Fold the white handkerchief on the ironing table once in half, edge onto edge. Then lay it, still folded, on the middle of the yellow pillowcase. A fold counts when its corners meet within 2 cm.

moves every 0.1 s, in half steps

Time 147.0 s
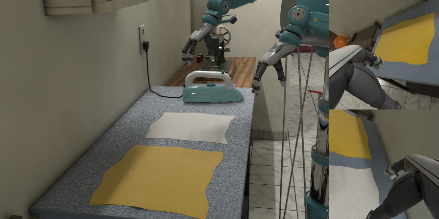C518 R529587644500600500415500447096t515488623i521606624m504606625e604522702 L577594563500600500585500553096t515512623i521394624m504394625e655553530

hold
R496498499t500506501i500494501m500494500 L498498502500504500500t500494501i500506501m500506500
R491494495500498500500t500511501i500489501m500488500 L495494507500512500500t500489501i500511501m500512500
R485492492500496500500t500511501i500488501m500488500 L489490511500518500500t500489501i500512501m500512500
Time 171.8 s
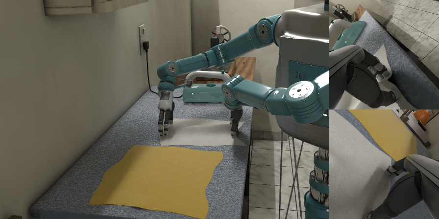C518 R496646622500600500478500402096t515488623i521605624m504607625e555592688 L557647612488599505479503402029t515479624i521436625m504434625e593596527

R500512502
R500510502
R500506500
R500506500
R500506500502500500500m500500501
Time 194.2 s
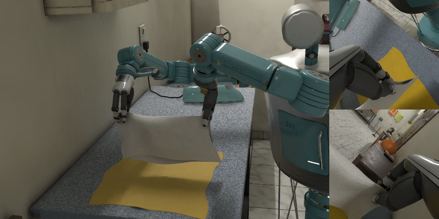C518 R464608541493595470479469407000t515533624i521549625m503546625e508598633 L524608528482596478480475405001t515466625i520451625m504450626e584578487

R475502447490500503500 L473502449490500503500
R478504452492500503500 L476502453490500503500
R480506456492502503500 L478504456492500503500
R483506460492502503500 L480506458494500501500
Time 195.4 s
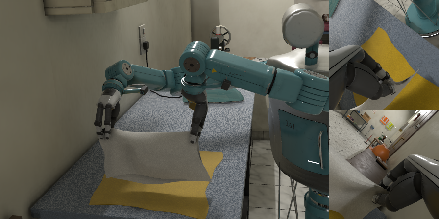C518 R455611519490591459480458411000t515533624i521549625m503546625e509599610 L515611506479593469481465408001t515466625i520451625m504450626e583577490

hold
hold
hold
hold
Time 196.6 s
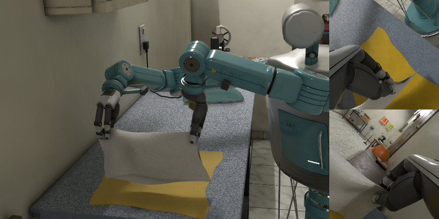C518 R455611519490591459480458412000t515533624i521549625m503546625e509599610 L515611506479593468481464409001t515466625i520451625m504450626e583577490

hold
hold
hold
hold
hold
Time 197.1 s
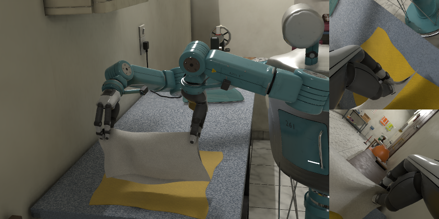C518 R455611519490591459480458412000t515533624i521549625m503546625e510599610 L515611506479593468481464409001t515466625i520451625m504450626e583577490

R496506501506500499500 L498506500502500500500
R494510501512500496500 L494512501504500499500
R494512499514500496500 L494514503504500499500
R496512501514500496500 L497514504504500499500
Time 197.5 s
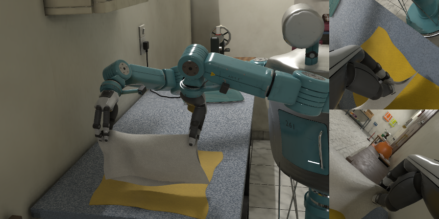C518 R454613520491593464479463410000t515533624i521549625m503546625e510596606 L514613506480593470481466408001t515466625i520451625m504450626e582579490

R496512503512500496500 L496516503504500499500
R498514502512500498500 L496516503504500499500
R500516502512500498500 L499516504504500499500
R501516504514500496500 L503516508504500497500
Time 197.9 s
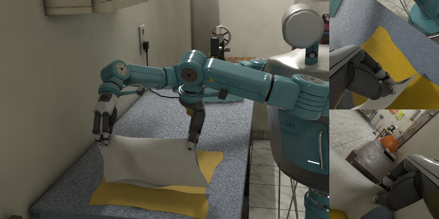C518 R453616520493596472479471407000t515533624i521549625m503546625e512594601 L514616507480594473481469407001t515466625i520451625m504450626e582581490

R503516508512500496500 L504518512
R504518512510500499500 L504518514502500500500e503506490
R504520518 L504518516
R506520517 L504516516
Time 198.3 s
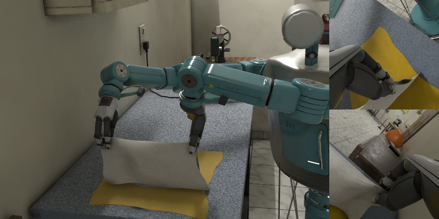C518 R454621523495598480478479405000t515533624i521549625m503546625e512595602 L515620510481595474481471406001t515466625i520451625m504450626e582583488

R505518520 L505516520
R505518522500500498500 L507516521
R505518522e491514539 L507518521
R505518524 L507520521502500500500
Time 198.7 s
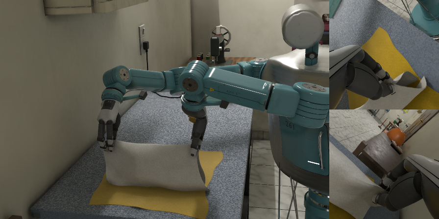C518 R455625527495598480478479405000t515533624i521549625m503546625e509599610 L516624515481595474481471406001t515466625i520451625m504450626e583585487

R505518524 L507520521
R507518519 L507518521
R504510512 L506512513
hold
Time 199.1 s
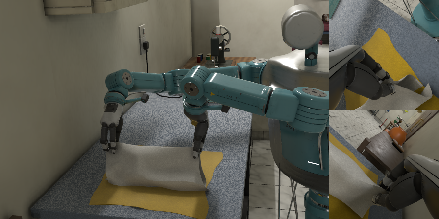C518 R456628532495598480478479405000t515533624i521549625m503546625e508602616 L517628519481595475481471406001t515466625i520451625m504450626e583588485

R500500500 L500500500
hold
hold
hold
R500490498 L500490498
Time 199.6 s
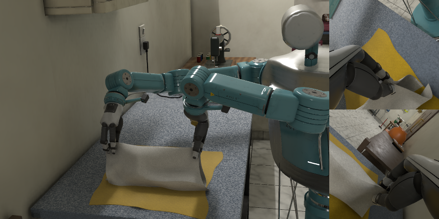C518 R456628532495598480478479405000t515533624i521549625m503546625e508602616 L517628519481595475481471406001t515466625i520451625m504450626e583588485

R500480498 L499478496e501482508
R499476494 L497474494
R499476492 L499476492
R497478490 L497480490
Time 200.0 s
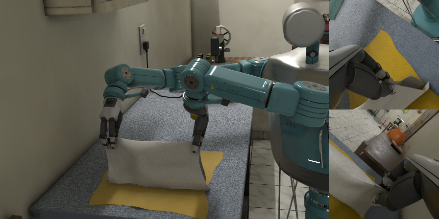C518 R456623530495598480478479405000t515533624i521549625m503546625e509598613 L517622517481595475481471406001t515466625i520451625m504450626e583584487

R495474491 L494476489
R499472490 L497472490
R499474490 L499474490
R496474486498500502500 L496476488
